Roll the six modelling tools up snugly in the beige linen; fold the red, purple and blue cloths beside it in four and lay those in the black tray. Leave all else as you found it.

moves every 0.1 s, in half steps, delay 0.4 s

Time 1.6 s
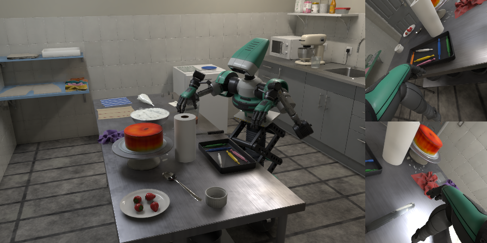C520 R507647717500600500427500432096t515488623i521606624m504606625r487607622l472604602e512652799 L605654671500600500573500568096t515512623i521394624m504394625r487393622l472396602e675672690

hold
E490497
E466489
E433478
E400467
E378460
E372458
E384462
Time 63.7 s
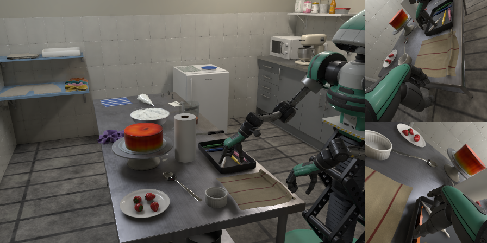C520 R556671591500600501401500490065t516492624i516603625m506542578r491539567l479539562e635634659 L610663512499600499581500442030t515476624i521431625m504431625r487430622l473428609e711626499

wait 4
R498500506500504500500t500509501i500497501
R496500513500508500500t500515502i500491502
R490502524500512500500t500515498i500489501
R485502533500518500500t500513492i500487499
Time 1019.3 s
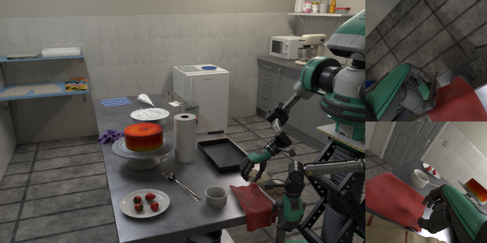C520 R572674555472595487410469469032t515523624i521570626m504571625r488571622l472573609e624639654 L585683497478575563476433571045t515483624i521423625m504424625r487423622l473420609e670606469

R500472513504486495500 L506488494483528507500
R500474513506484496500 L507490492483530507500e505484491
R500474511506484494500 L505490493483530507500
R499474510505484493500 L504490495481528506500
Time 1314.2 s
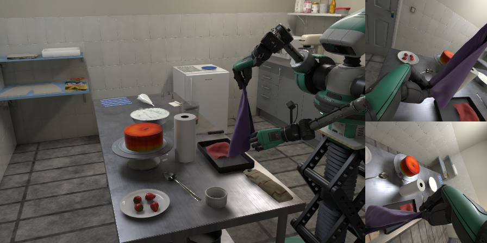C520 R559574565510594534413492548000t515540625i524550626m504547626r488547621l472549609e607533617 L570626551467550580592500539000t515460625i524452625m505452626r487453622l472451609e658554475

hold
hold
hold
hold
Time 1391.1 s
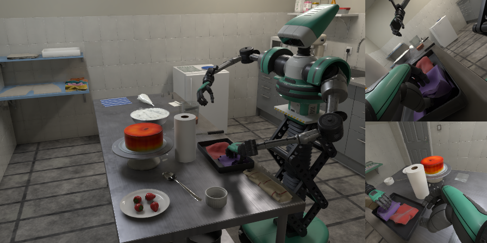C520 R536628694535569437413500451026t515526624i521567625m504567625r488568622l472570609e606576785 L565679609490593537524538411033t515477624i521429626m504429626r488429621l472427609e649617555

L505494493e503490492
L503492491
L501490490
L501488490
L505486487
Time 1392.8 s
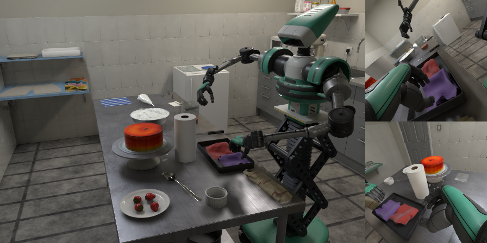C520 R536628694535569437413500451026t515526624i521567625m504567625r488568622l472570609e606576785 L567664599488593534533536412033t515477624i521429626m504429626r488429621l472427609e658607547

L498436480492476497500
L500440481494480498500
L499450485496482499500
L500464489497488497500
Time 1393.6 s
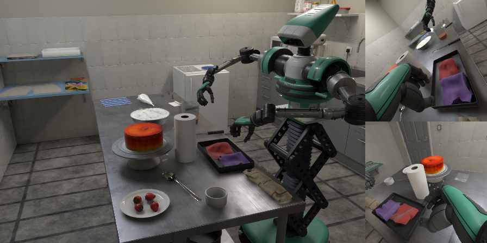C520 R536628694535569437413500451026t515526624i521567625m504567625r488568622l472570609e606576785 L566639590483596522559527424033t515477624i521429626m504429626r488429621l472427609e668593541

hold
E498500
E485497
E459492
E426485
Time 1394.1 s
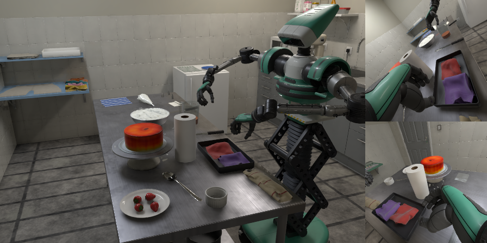C520 R536628694535569437413500451026t515526624i521567625m504567625r488568622l472570609e606576785 L567637590484596521561526426033t515477624i521429626m504429626r488429621l472427609e668592541

E393478
E367473
E350470
E345469
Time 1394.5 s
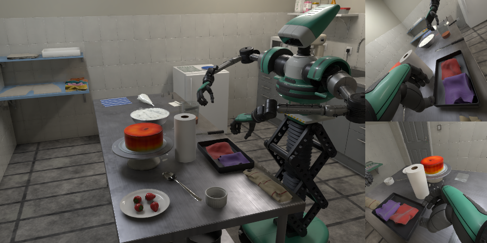C520 R536628694535569437413500451026t515526624i521567625m504567625r488568622l472570609e606576785 L567637590484596521561526426033t515477624i521429626m504429626r488429621l472427609e668592541

L500500500 E352471
E371474
E399480
E435487
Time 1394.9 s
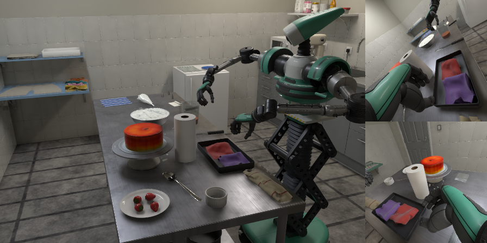C520 R536628694535569437413500451026t515526624i521567625m504567625r488568622l472570609e606576785 L567637590484596521561526426033t515477624i521429626m504429626r488429621l472427609e668592541

hold
hold
hold
hold
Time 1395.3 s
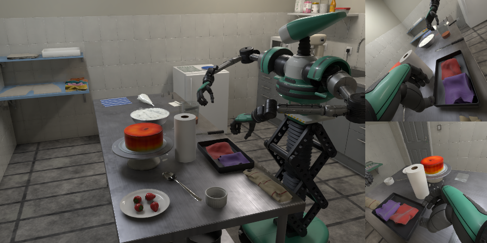C520 R536628694535569437413500451026t515526624i521567625m504567625r488568622l472570609e606576785 L567637590484596521561526426033t515477624i521429626m504429626r488429621l472427609e668592541

hold
hold
R499498494503500502500t500499500i500501500m500501500r500502500l501501500 L500498500498496499500t500501500i500499500m500499500r500499500l500499500
R500498490505500504500t500493500i500507500m500507500r500507500l501507500 L497496500498492499500t500504500i500496500m500496500r500496500l500496500
R499496484508500506500 L496492502498488499500
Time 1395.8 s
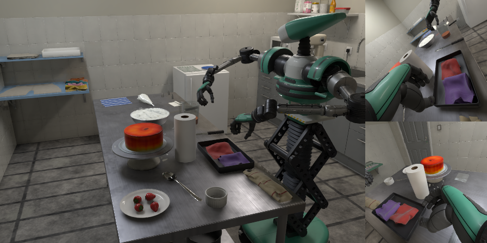C520 R536628694535569437413500451026t515526624i521567625m504567625r488568622l472570609e606576785 L567637590484596521561526426033t515477624i521429626m504429626r488429621l472427609e668592541

R499494479511502509500l500505500 L492492504498482499500
R498494470514502511500 L491490505500476497500
R499494466516502512500 L489486507500472497500
R498492463517502513500 L488484509497470498500
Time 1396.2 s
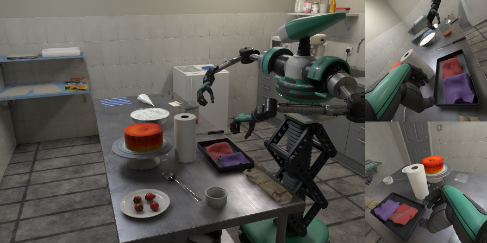C520 R536628691533573440413499451038t515520624i521573625m504573625r488574622l473576609e605577785 L566636590483597519566525429039t515480624i521426626m504426626r488426621l472424609e668592541

R499492462519502515500 L488484509497470498500
R498492463519502515500 L487484507500470497500
R498492463517504513500 L487486507500470497500
R498492463517504513500 L488486506498470496500
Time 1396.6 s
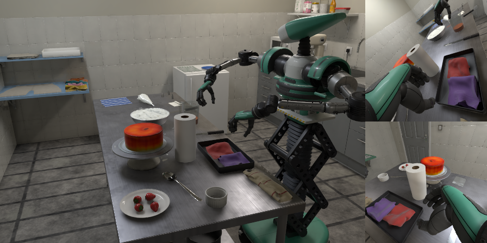C520 R536627686526581448412498452040t515519624i521574625m504574625r488575622l473577609e603582784 L564634591483597515578523442040t515481624i521425626m504425626r488425621l472423609e669590541

R498494463519502515500 L489486507498470496500
R498494463519502515500 L489486507497470498500e482496501
R497494462518502516500 L488486509498470499500e479496501
R498494460518502516500 L487486507500470497500
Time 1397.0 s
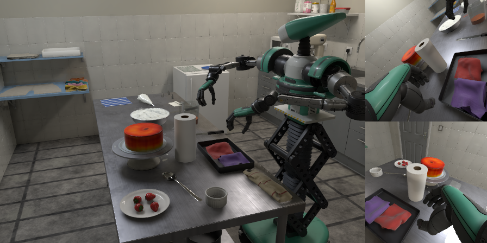C520 R535626677516590460411495454040t515519624i521574625m504574625r488575622l473577609e597590780 L561631592482598509591520463040t515481624i521425626m504425626r488425621l472423609e667589541

R498492460519502515500 L487486507498470496500
R498494460517502513500 L485484509498470496500
R499494462517502513500 L485486509498470496500
R498496463517502513500 L488486509498470499500
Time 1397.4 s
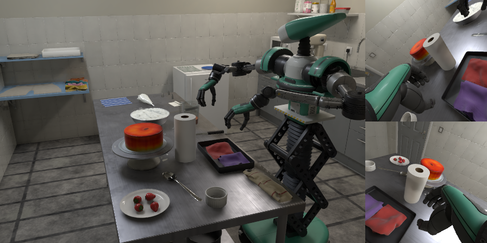C520 R534625671506595470412491454040t515519624i521574625m504574625r488575622l473577609e589599772 L559628593482598505596518480040t515481624i521425626m504425626r488425621l472423609e663589541

R497496465517502513500 L488486509498470499500
R499496469516502512500 L489486507497474498500
R500494474514502511500 L491490505498480496500
R499496482509502507500 L495494504498486499500
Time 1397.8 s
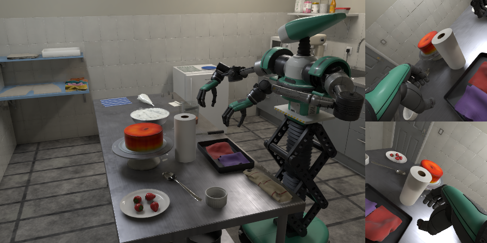C520 R533624663496598483412489454040t515519624i521574625m504574625r488575622l473577609e581604761 L556625595484599500599516502040t515481624i521425626m504425626r488425621l472423609e655590543

R499496489506500505500 L495494504498490499500
R501498496503500502500 L499496502
hold
hold
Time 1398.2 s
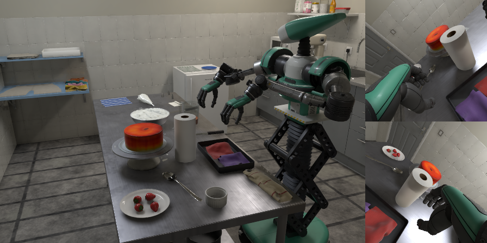C520 R532623658489599493412487455040t515519624i521574625m504574625r488575622l473577609e576606753 L554623596486599497597514517040t515481624i521425626m504425626r488425621l472423609e648591545

hold
E508503
E531511
E564523
E597535
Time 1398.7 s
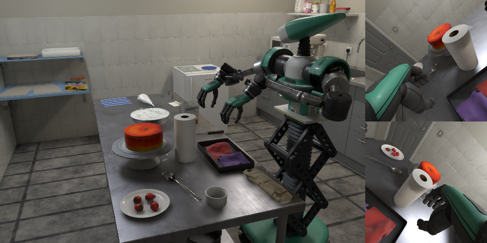C520 R532623658488599494412486454040t515519624i521574625m504574625r488575622l473577609e576606751 L554623596486599496597514519040t515481624i521425626m504425626r488425621l472423609e647591545

E616542
E618542
E600536
E567524
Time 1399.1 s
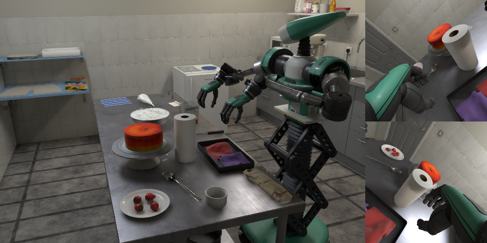C520 R532623658488599494412486454040t515519624i521574625m504574625r488575622l473577609e576606752 L554623596486599496597514519040t515481624i521425626m504425626r488425621l472423609e647591545

hold
hold
hold
hold
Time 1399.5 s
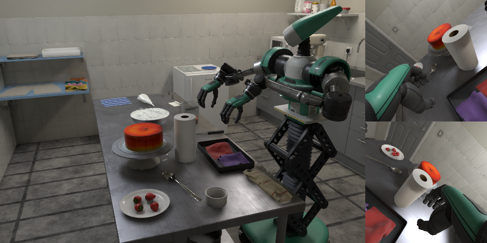C520 R532623658488599494412486454040t515519624i521574625m504574625r488575622l473577609e576606752 L554623596486599496597514519040t515481624i521425626m504425626r488425621l472423609e647591545

hold
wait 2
B500498500
B500495500
B500492500
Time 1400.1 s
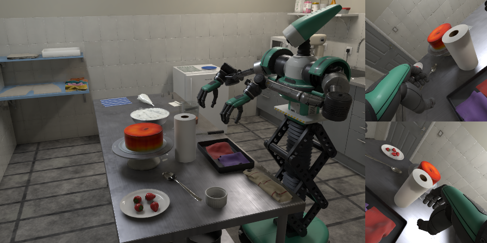C520 R532623658488599494412486454040t515519624i521574625m504574625r488575622l473577609e576606752 L554623596486599496597514519040t515481624i521425626m504425626r488425621l472423609e647591545

B500488500
B500484500
B500480500
B500476500
B500472500
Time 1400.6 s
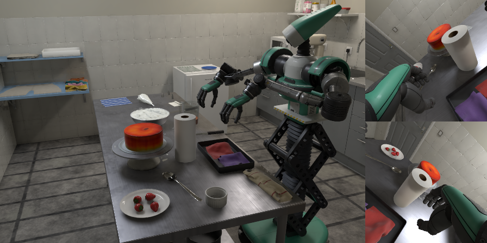C520 R532623659488599494412486454040t515519624i521574625m504574625r488575622l473577609e575606755 L553623598486599496597514519040t515481624i521425626m504425626r488425621l472423609e646591548

B500469499
B500465499
B500462500
B500459500
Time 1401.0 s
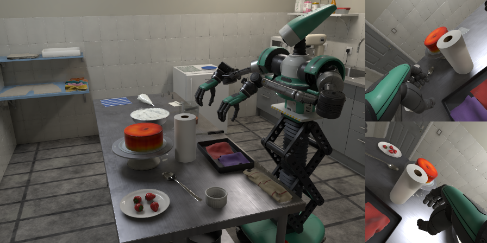C520 R528623669488599494412486454040t515519624i521574625m504574625r488575622l473577609e571606764 L549623608486599496597514519040t515481624i521425626m504425626r488425621l472423609e643591557

B500456499
B500453499
B501450500
B501447500
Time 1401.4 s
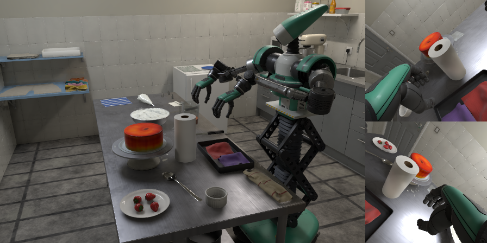C520 R523623684488599494412486454040t515519624i521574625m504574625r488575622l473577609e566606778 L544623623486599496597514519040t515481624i521425626m504425626r488425621l472423609e638591572

B500445500
B500443499
B500441499
B500439500
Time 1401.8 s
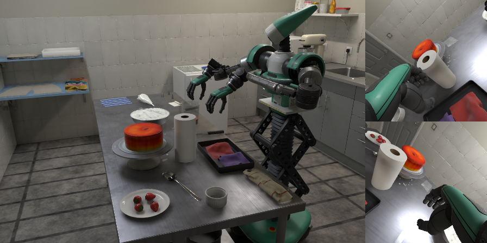C520 R517623701487599494412486455040t515519624i521574625m504574625r488575622l473577609e559606798 L538623640486599496597514519040t515481624i521425626m504425626r488425621l472423609e630591592

B500438500
R500500500 B500436499
B500435499
B500434500
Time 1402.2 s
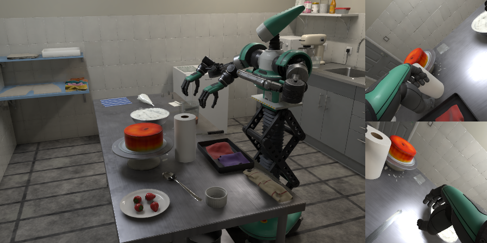C520 R508623728488599494412486455040t515519624i521574625m504574625r488575622l473577609e552606821 L529623666486599496597514518040t515481624i521425626m504425626r488425621l472423609e622591615

B501434500
B500434499
B500434499
B500433499
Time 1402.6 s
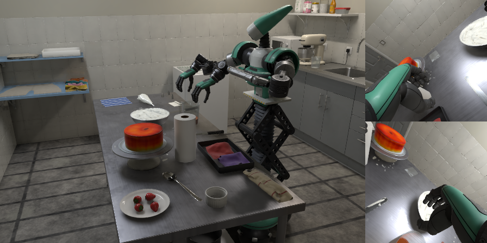C520 R500623750488599494412486455040t515519624i521574625m504574625r488575622l473577609e543606847 L521623689486599496597514518040t515481624i521425626m504425626r488425621l472423609e613591641

B501433500
B500434500
B500435499
B500436499
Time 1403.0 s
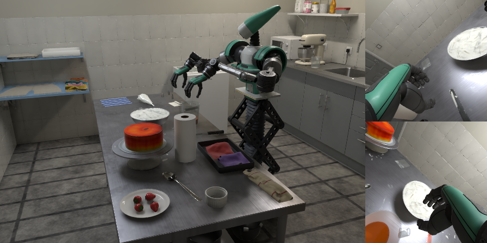C520 R491623776488599494412486455040t515519624i521574625m504574625r488575622l473577609e534606874 L512623715486599496597514518040t515481624i521425626m504425626r488425621l472423609e604591667

B500438499
B500439500
B500441500
B500443500
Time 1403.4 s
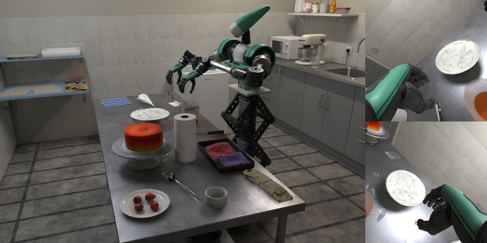C520 R482623803488599494412486455040t515519624i521574625m504574625r488575622l473577609e525606900 L502623742486599496597514518040t515481624i521425626m504425626r488425621l472423609e594591693

B500445499
B501446499
B500449499
B500452500
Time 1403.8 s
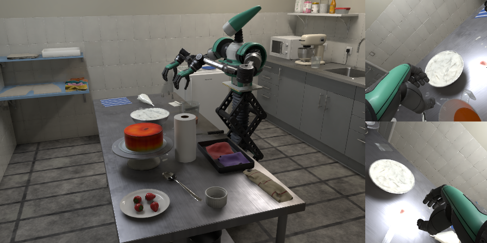C520 R474623827488599494412486455040t515519624i521574625m504574625r488575622l473577609e517606923 L494623766486599496597514518040t515481624i521425626m504425626r488425621l472423609e586591716

B500455500
B500458500
B500462499
B500465499
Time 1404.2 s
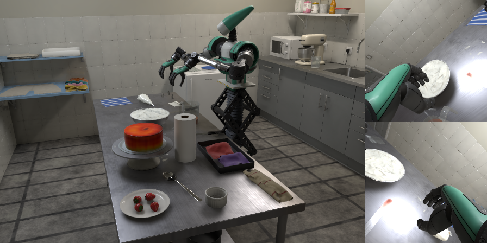C520 R465623851488599494412486455040t515519624i521574625m504574625r488575622l473577609e510606944 L486623789487599496597514518040t515481624i521425626m504425626r488425621l472423609e579591737

B500468500
B500471500
B501475500
B500479500
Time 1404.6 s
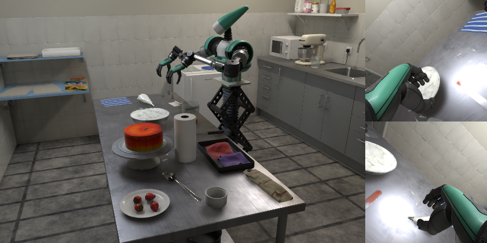C520 R461623865488599494411486456040t515519624i521574625m504574625r488575622l473577609e505606960 L481623803486599496597514518040t515481624i521425626m504425626r488425621l472423609e574591752

B500483500
B500487500
B500491500
B500495500
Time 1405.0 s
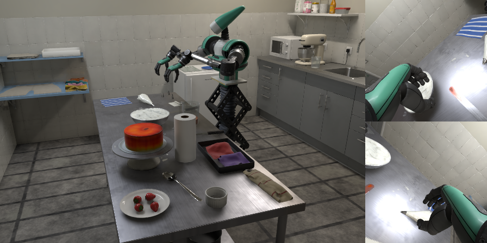C520 R457623876488599494411486456040t515519624i521574625m504574625r488575622l473577609e501606970 L478623814486599496597514518040t515481624i521425626m504425626r488425621l472423609e570591763

hold
hold
E501500
E514500
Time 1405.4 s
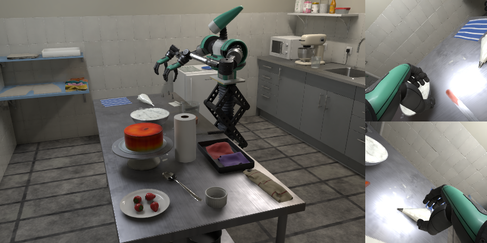C520 R455623880488599494411486456040t515519624i521574625m504574625r488575622l473577609e500606974 L476623819486599496597514518040t515481624i521425626m504425626r488425621l472423609e569591767

E541500
E574500
E598500
E604500
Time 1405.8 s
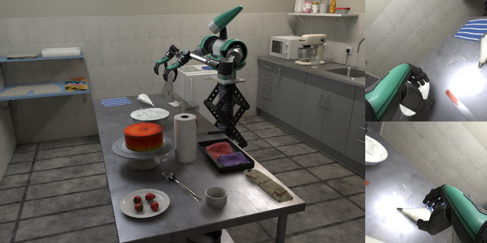C520 R455623880488599494411486456040t515519624i521574625m504574625r488575622l473577609e500606974 L476623819486599496597514518040t515481624i521425626m504425626r488425621l472423609e569591767

E588500
E556500
hold
hold
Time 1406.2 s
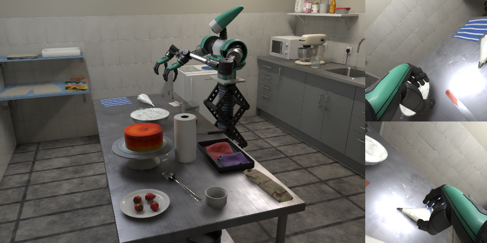C520 R455623880488599494411486456040t515519624i521574625m504574625r488575622l473577609e500606974 L476623819486599496597514518040t515481624i521425626m504425626r488425621l472423609e569591767

hold
hold
hold
hold
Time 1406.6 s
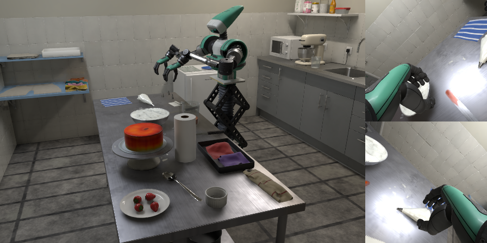C520 R455623880488599494411486456040t515519624i521574625m504574625r488575622l473577609e500606974 L476623819486599496597514518040t515481624i521425626m504425626r488425621l472423609e569591767

B500499500
B500495500
B501487500
B501478501
B502469501
B502461501
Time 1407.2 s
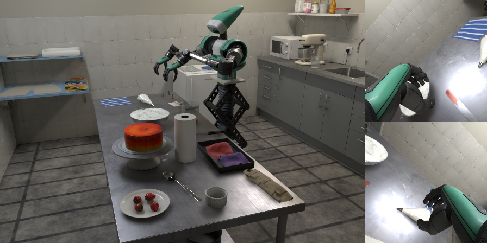C520 R455623881487599494411486456040t515519624i521574625m504574625r488575622l473577609e500606974 L476623819486599497597514518040t515481624i521425626m504425626r488425621l472423609e569591767

B503454501
B503448502
B503444502
B503440502
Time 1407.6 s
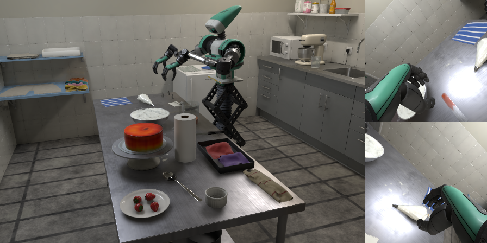C520 R451623892487599494412486455040t515519624i521574625m504574625r488575622l473577609e495606985 L471623830486599497597514518040t515481624i521425626m504425626r488425621l472423609e564591778

B503438502
B503438502
B503439501
B503441501
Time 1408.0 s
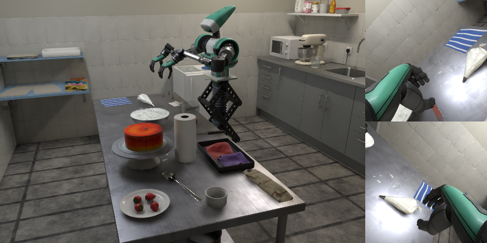C520 R442623912488599494412486455040t515519624i521574625m504574625r488575622l473577609e486606999 L463623851486599496597514518040t515481624i521425626m504425626r488425621l472423609e556591800

B503445502
B503451502
B503457501
B502464501
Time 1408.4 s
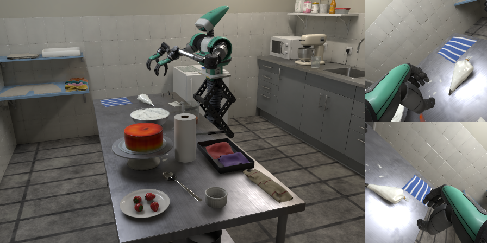C520 R433623936488599494412486455040t515519624i521574625m504574625r488575622l473577609e476606999 L454623875487599496597514519040t515481624i521425626m504425626r488425621l472423609e547591824

B501471501
B501480501
B501490500
hold
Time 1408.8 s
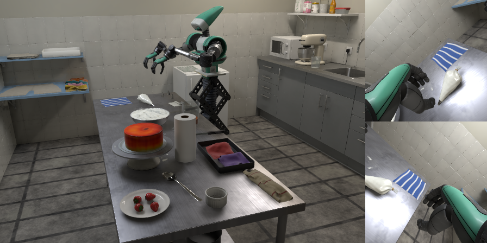C520 R425623953488599494412486454040t515519624i521574625m504574625r488575622l473577609e469606999 L447623892487599496597514519040t515481624i521425626m504425626r488425621l472423609e541591841

hold
hold
hold
hold
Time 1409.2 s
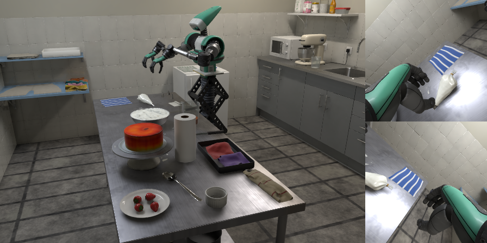C520 R423623958488599494412486454040t515519624i521574625m504574625r488575622l473577609e467606999 L445623897487599496597514519040t515481624i521425626m504425626r488425621l472423609e539591846

L499500504
R500510500e501520496 L500510500e499524504
R501524498e503546491 L501526496e496554505
R501542498e502566488 L501542498e496576505
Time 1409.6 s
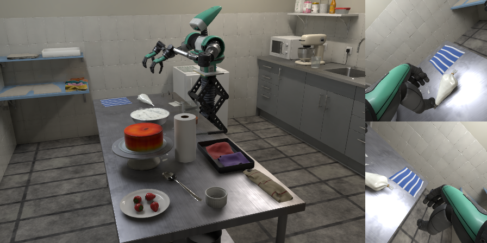C520 R423623957488599494412486454040t515519624i521574625m504574625r488575622l473577609e467606999 L445623896487599496597514519040t515481624i521425626m504425626r488425621l472423609e539591845

R498550499e502572488 L498550499e494582506
R498554499e501572490 L497552501e494580506
R500550500501500498500e499566491 L500550500e494574504
R500546500e499562491 L502548501501500498500e494570504
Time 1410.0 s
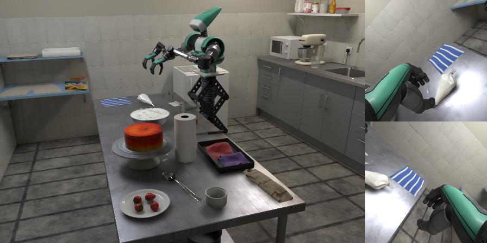C520 R424628957488599494412486454040t515519624i521574625m504574625r488575622l473577609e467614999 L445628896487599496597514519040t515481624i521425626m504425626r488425621l472423609e539600846

R500540500e498556493 L500540500e492562504
R500538500e496554494 L500536500e493556502
R500538500e496556492 L500540500e493560502
R502538501e494558492 L500538500e493562502
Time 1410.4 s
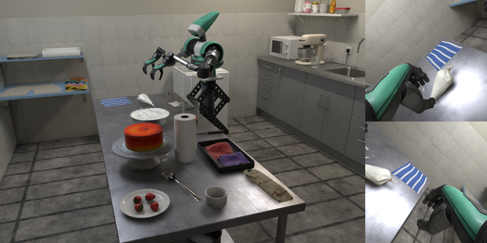C520 R423640957489599494412487454040t515519624i521574625m504574625r488575622l473577609e467628999 L445640896487599497597513519040t515481624i521425626m504425626r488425621l472423609e538616847

R502538501e494558492 L500536500e490564503
R502536501e495562490 L502536501e490568505
R501526498499500502500e493560485 L501528503499500502500e487568506
R500512500e493544485 Le487552508
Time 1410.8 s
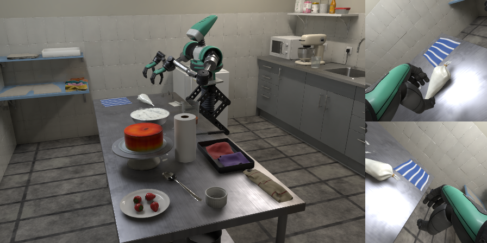C520 R423647957489599494412487454040t515519624i521574625m504574625r488575622l473577609e467640999 L445647896487599497597513519040t515481624i521425626m504425626r488425621l472423609e536629848

R500500500e497522490
R502496501 L502496501
hold
hold
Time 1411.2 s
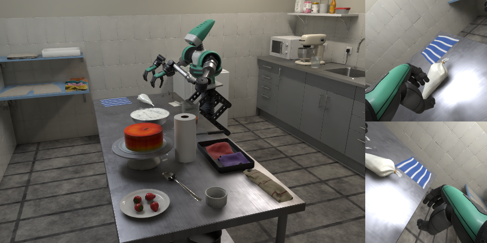C520 R423653957488599494412486454040t515519624i521574625m504574625r488575622l473577609e465652999 L445653896487599496597514519040t515481624i521425626m504425626r488425621l472423609e534642849

R498502499t500501500i500499500r500499500 L498504499t500498500i500501500m500501500l500501500
R493502495500498500500r500496500l500496500 L492504499r500504500l500504500
R486504493500496500500t500506500i500497500m500499500 L484504498500502500500t500493499i500504499m500502499
R473506486501494498500t500502500m500498500r500498500l500499500 L471502498501504498500t500498500i500503500m500503500r500501500
